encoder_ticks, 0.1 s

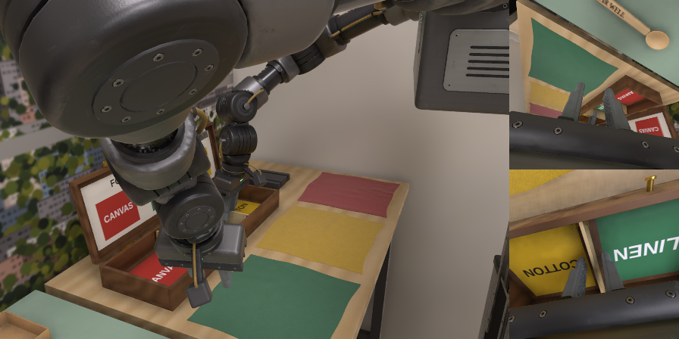R joints 65 20 -107 71 -53 -22 146, 548 -196 41, 17 -2 -99, 13 99 0, 24. L joints 80 59 -124 119 -27 -9 57, 387 255 173, 9 -49 -87, 98 18 0, 30. Torso joints 944. Base. Camera 151 756 553, 30 -89 -35, -95 -32 -1
2788,2278,833,2861,1447,1793,3714,24,2960,2714,639,3403,1746,1950,2696,30,944,0,0,2048

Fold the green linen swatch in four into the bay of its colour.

2806,2291,846,2899,1417,1785,3736,24,2960,2714,639,3403,1746,1949,2697,30,944,0,0,2048
